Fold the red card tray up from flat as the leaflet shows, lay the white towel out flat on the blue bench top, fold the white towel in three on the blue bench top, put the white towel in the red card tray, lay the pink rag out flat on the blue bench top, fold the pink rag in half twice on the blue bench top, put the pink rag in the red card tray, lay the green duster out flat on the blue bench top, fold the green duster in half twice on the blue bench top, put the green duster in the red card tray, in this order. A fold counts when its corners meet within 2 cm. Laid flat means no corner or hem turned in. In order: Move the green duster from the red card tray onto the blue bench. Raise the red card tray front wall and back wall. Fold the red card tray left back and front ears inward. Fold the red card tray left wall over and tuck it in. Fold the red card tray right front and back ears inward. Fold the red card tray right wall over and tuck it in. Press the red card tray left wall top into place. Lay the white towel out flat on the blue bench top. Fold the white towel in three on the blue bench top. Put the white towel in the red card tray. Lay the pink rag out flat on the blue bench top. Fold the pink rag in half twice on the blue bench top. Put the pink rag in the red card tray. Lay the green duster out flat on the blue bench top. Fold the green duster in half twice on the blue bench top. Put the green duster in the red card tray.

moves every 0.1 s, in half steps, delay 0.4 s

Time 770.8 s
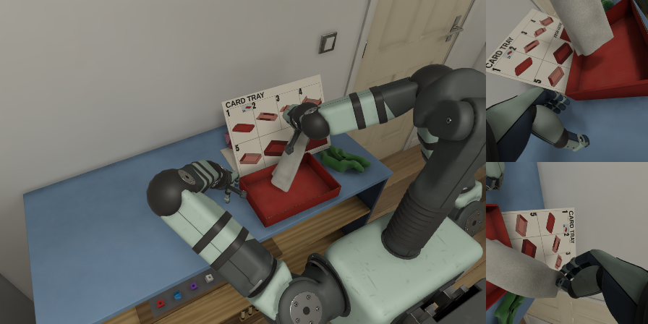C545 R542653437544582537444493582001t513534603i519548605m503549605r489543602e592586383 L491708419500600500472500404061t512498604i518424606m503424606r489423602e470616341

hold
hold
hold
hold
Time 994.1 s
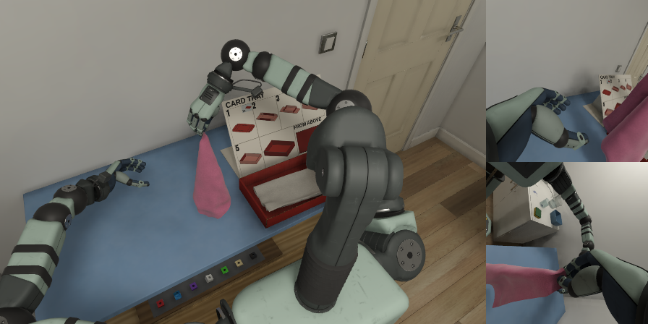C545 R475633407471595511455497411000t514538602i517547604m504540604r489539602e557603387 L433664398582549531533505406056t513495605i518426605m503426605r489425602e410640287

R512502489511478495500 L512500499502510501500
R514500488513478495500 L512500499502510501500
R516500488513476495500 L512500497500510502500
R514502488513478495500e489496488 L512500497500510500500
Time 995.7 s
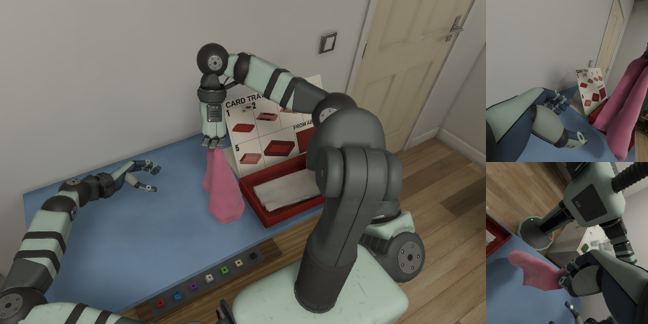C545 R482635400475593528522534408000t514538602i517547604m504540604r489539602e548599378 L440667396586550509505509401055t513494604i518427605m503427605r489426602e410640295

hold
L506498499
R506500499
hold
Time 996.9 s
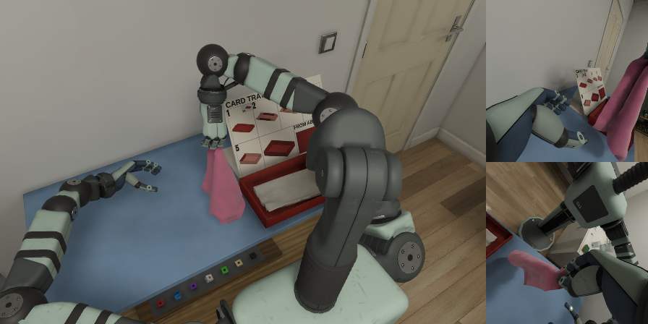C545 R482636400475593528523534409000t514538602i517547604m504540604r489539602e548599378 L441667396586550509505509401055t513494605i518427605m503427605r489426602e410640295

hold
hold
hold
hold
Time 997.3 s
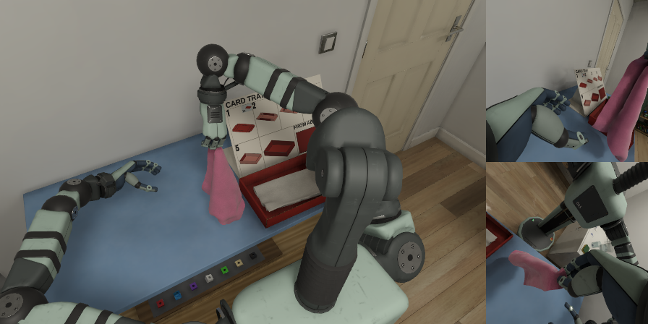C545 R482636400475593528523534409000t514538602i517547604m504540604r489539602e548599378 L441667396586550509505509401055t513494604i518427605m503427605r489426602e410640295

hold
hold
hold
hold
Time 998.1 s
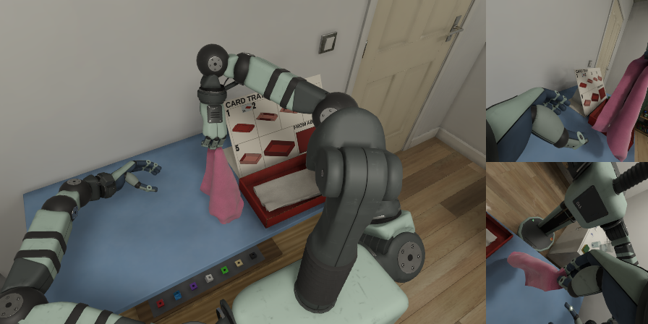C545 R482636400475593528523534409000t514538602i517547604m504540604r489539602e548599378 L441667396586550509505509401055t513494604i518427605m503427605r489426602e410640295

L513512511497506495500t500498500i500502500r500502500
L524526523495514487500t500492500i500505500m500502500r500504500
L528532528494516483500t500497500i500503500m500503500r500503500
L526532529494516483500t500495500i500503500r500503500
L526528529494516485500t499500500m500501500
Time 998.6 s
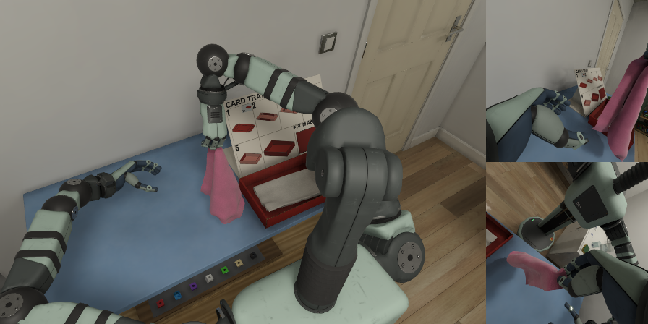C545 R482635399475593528523534409000t514538602i517547604m504540604r489539602e548599378 L442668397587548507503508400055t513494605i518427605m503427605r489426602e411641297

L527528526494516485500t500499500i500503500m500504500r500503500
L529528524494516485500t500496500m500502500
L531530525494516483500t501490499i500505500m500503500r500503500
L531530525494516483500t500498500i500502500m500502500
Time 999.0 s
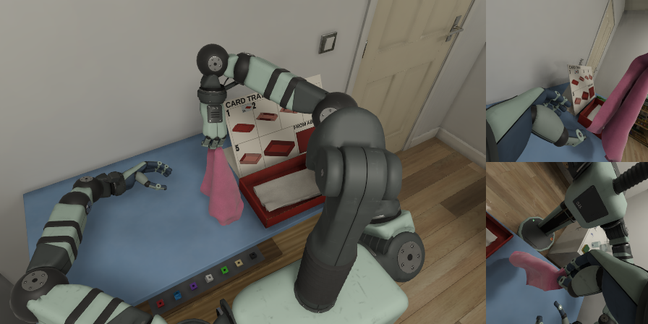C545 R482636400475593528523534409000t514538602i517547604m504540604r489539602e548599378 L447674403593537493492503400046t513489605i518431605m503429605r489430602e414647310

L530530521494514485500t500499500i500502500r500502500
L532524513498508492500t499503500m500503500
L533518502m500502500r500501500
L533514494500500500500m500502500r500501500
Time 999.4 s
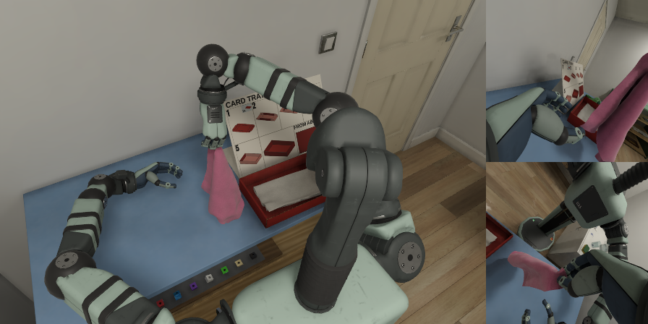C545 R482636400475593528523534409000t514538602i517547604m504540604r489539602e548599378 L453681409595525480479500402037t513483604i518435605m503432605r490433602e421655323

L532514490r500501500
L532512490m500501500
L531512490
L521508493
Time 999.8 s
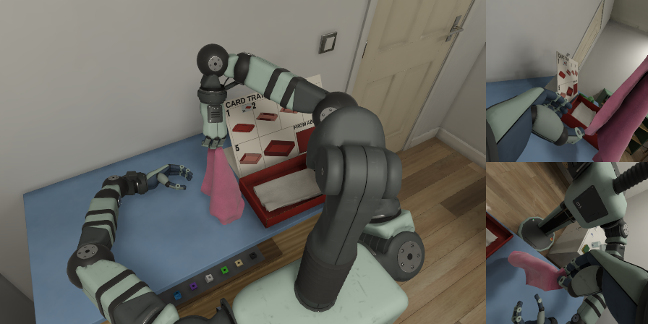C545 R482636400475593528523534409000t514538602i517547604m504540604r489539602e548599378 L459686410595521476475500403038t512486604i518435605m503435605r490434602e423659326

R503500497
L503498497
hold
hold
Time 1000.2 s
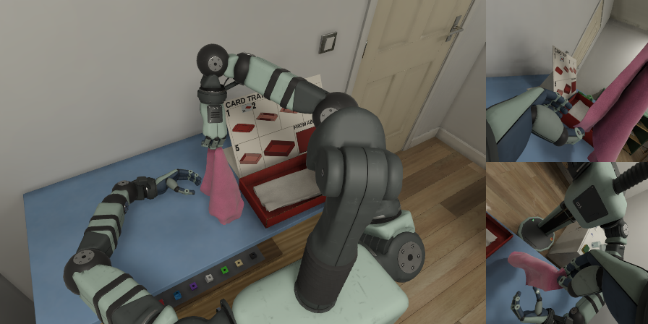C545 R482636400475593528523534409000t514538602i517547604m504540604r489539602e548599378 L465688409595521476476500403038t512486604i518435605m503436605r490435602e422660324

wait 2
L510500498
L517502496
L521502495
L523502494
L521502495
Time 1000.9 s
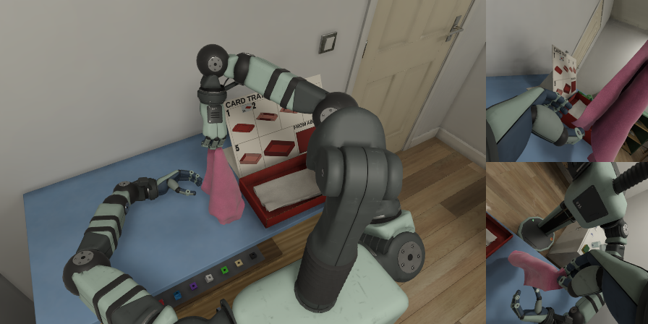C545 R482636400475593528523534409000t514538602i517547604m504540604r489539602e548599378 L465688409595521476476500403038t512486604i518435605m503436605r490435602e422660324

L521502495
L519502495
L517500496
L512500497
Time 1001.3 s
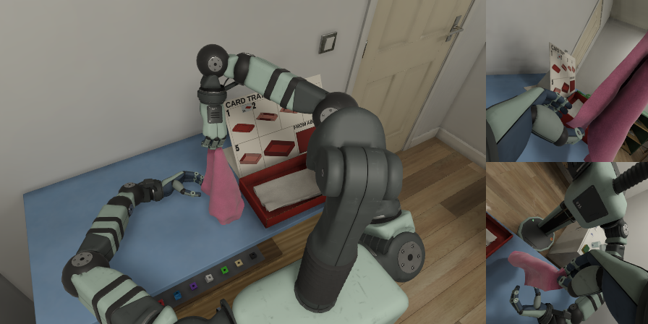C545 R482636400475593528523534409000t514538602i517547604m504540604r489539602e548599378 L470689408595521476476500403038t512486604i518435605m503436605r490435602e422661324

hold
L503498497
Lt500499500i500501500m500502500r500502500
Lt500496500i500505500m500505500r500505500
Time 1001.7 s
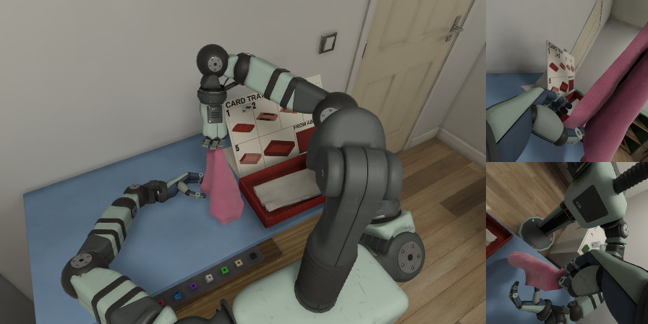C545 R482636400475593528523534409000t514538602i517547604m504540604r489539602e548599378 L473690407595521476476500403038t512486604i518435605m503436605r490435602e422661323

hold
Lt500496500i500504500
Lt500495500
Lt500500501
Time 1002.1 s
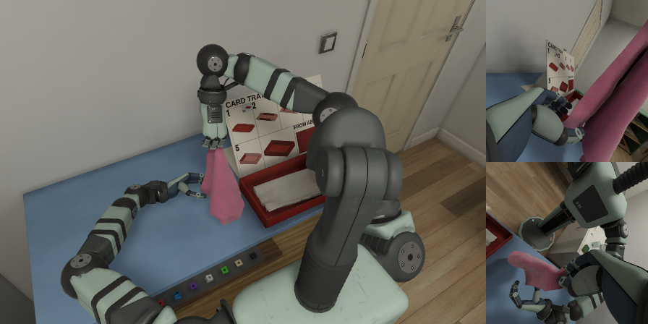C545 R482636400475593528523534409000t514538602i517547604m504540604r489539602e548599378 L473690407595521476476500403035t512485604i517437605m503438605r490437602e421661323

Lt500498500i500502500m500502500r500502500
Lt500496500i500504500m500505500r500505500
Lt500495500i500505500
Lt500495499i500502500m500501500
Lt501489497i500505499m500502499
Lt500499500i500501500m500501500
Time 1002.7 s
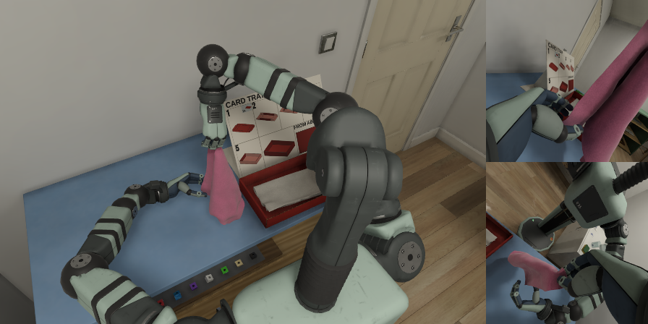C545 R482636400475593528523534409000t514538602i517547604m504540604r489539602e548599378 L473690407595521476476500403026t512481605i517441605m503442605r490441602e421661323

Lt500496499i500503499m500502499r500503500
Lt499504502i500499501m500500501r500501500
Lt500502501i500500501m500500501r500503500
Lt500496499i500502500m500501500r500504500
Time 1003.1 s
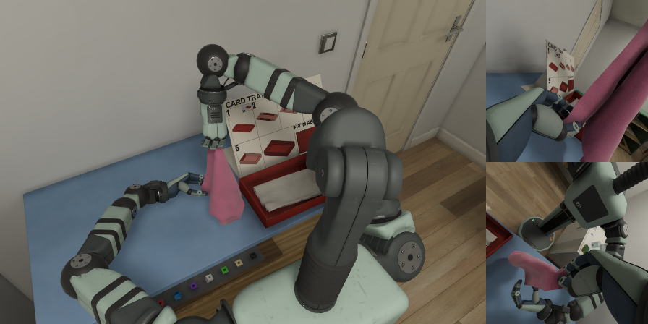C545 R482636400475593528523534409000t514538602i517547604m504540604r489539602e548599378 L473690407595521476476500403014t513472603i517446605m503445605r490445602e421661323

Lt500499500i500501500m500501500r500501500
Lt500497499i500503499m500502499
Lt501493498i500505499m500503499r500504500
Lt500499501i500503500m500503500r500503500
Lt500501500i500499500m500499500r500504500
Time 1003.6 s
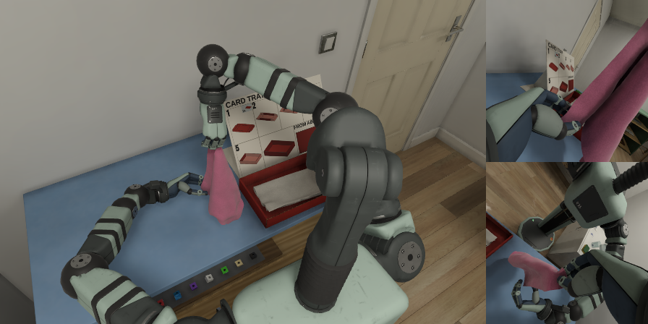C545 R482636400475593528523534409000t514538602i517547604m504540604r489539602e548599378 L473690407595521476476500403012t513472604i517448605m503446605r490449602e421661323

Lt500495499i500503499m500502500r500501500
Lt500500501i500501500m500502500r500499500
Lt500497500i500502500m500501500r500501500
Lt501492497i500505499m500503499r500503500
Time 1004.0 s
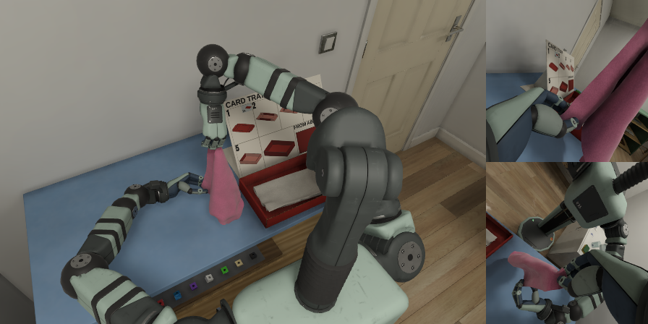C545 R482636400475593528523534409000t514538602i517547604m504540604r489539602e548599378 L473690407595521476476500403008t513470604i517450605m503448605r490452602e421661323

Lt500501500i500498500m500499500r500500501
Lt499502501i500499501m500501501r500501500
Lt499501502i500502501m500503501r500504500
Li500503501r500506500
Lt500496500i500505500m500505500r500506500
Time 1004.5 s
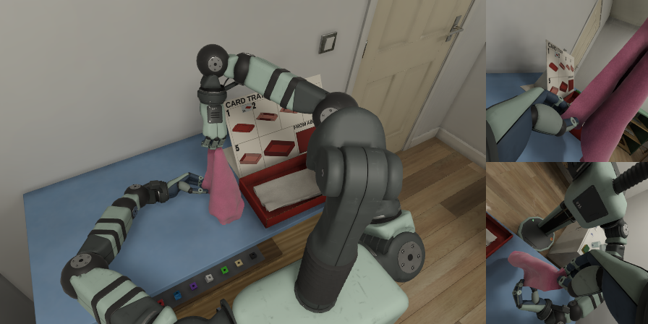C545 R482636400475593528523534409000t514538602i517547604m504540604r489539602e548599378 L473690407595521476476500403000t513465603i517454604m503451604r490453602e421661323

Lt500494500i500506499m500505500r500506500
Li500506499m500505500
Lt500493499i500507498m500506499
Lt501494499i500503499m500502499
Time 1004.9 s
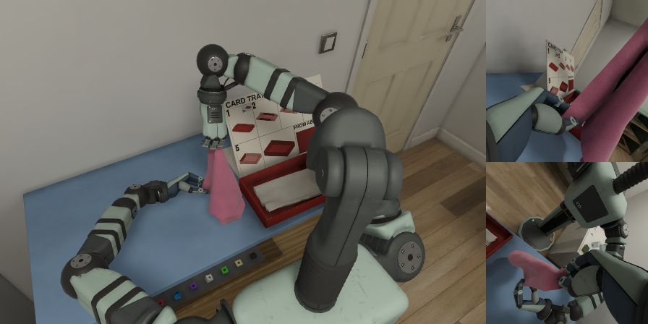C545 R482636400475593528523534409000t514538602i517547604m504540604r489539602e548599378 L473690407595521476476500403000t512466605i518454606m503453605r489457603e421661323

Lt501486496i499509497m500505498
Lt502478492i498513495m501507497
Lt503474489i498516493m501508496
Lm501508496
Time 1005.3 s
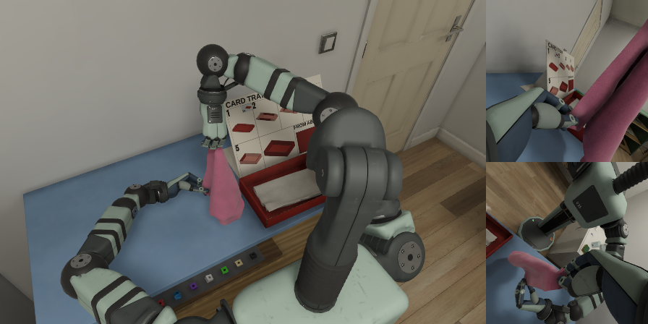C545 R482636400475593528523534409000t514538602i517547605m504540604r489539602e548599378 L473690407595521476476500403000t512466606i518456606m503457606r489462603e421661323

hold
hold
hold
hold
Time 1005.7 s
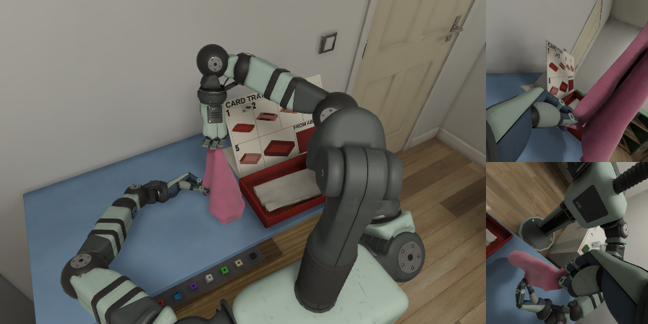C545 R482636400475593528523534409000t514538602i517547605m504540604r489539602e548599378 L473690407595521476476500403000t512464605i516456606m503458606r489462603e421661323

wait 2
R507504494498510500500 L499492511507504511500
R508508490496520501500 L495486520511508520500
R512510489495524503500 L494482524512508524500
R512510489495524503500 L494484524512508524500
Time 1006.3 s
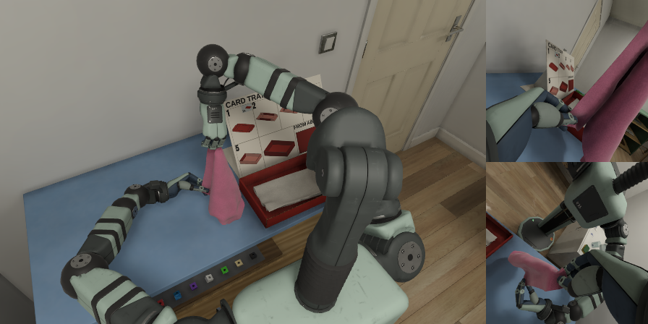C545 R482636400475593528523534409000t514538602i517547605m504540604r489539602e548599378 L473690407595521476476500403000t512463605i516456606m502459606r489462603e421661323

R509510487496522501500 L494482524512508524500
R507510488496522501500 L491480523512508524500
R509512487495524503500 L493480520513508526500
R512512489495524503500 L495480520513508526500
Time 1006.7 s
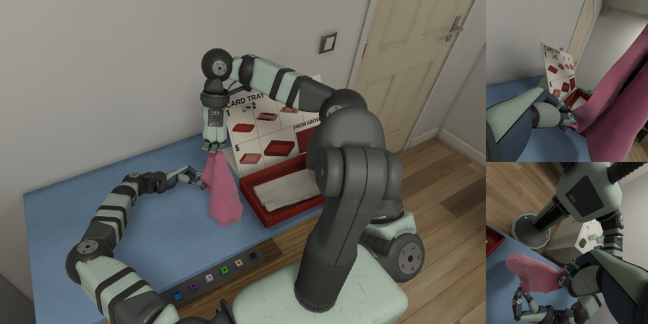C545 R483638398478593529507531405000t514538602i517547605m504540604r489539602e552595376 L470687412589538473470504405000t512463605i516456606m502459606r489462603e425653330

R513512486497522503500 L499478521517508525500
R511514485497522503500 L503476520518508524500
R509514485497524503500 L504474517518508524500
R509514485497524505500 L504472516518508524500
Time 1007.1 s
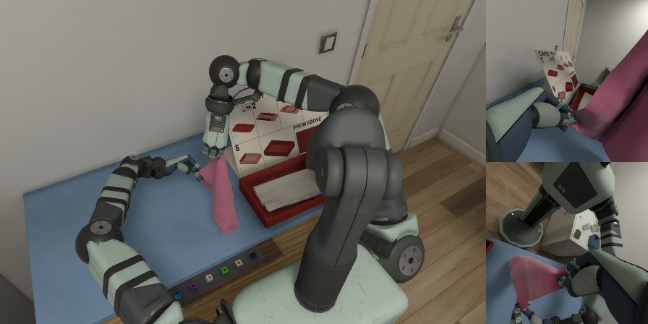C545 R485641396482594529489527404000t515538602i517547605m504540604r489539602e555591373 L468684418578556473463507407000t512463605i516455606m502459606r489462603e431646336

R509514485497524505500 L502472516518510524500
R511514487497524505500 L502474516518510524500
R511516487497524505500 L502476516518508524500
R511516485497524505500 L501476514518508524500
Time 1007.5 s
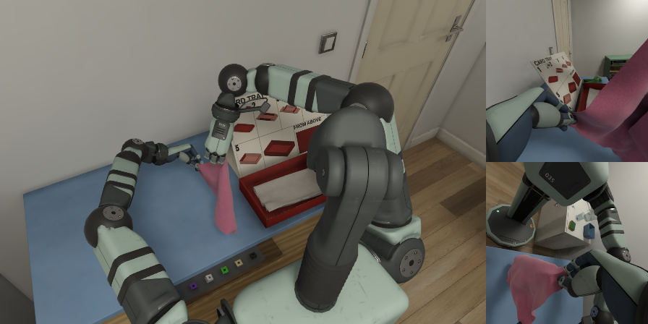C545 R487644393485594529472524407000t515538602i517547605m504540604r489539602e559586367 L468679422565573477455512411000t512463605i516455606m502459606r489462603e436638339

R511514485497524503500e517492487 L501474512518510524500
R511514485497522503500 L503474512518508524500
R512514489497522505500 L504474509520508522500
R510514491498524507500 L507474504521508517500
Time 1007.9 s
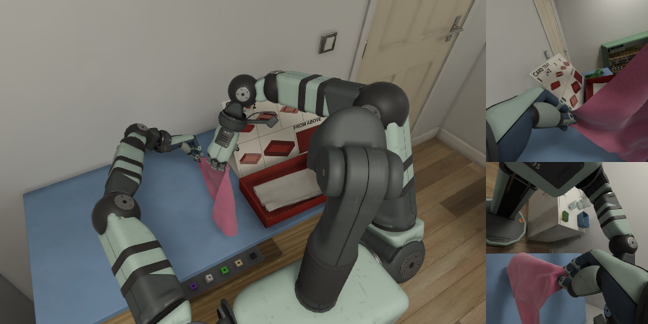C545 R489648390487595530454521414000t515538602i517547605m504540604r489539602e562583361 L467675427549586484447515417000t512463605i516455606m502459606r489462603e441632341

R508514492500524506500 L507474504520506516500
R508514492499524504500 L505474505523506517500
R508514492499522504500 L507474502523508517500
R506514492500522506500 L507474502521508517500
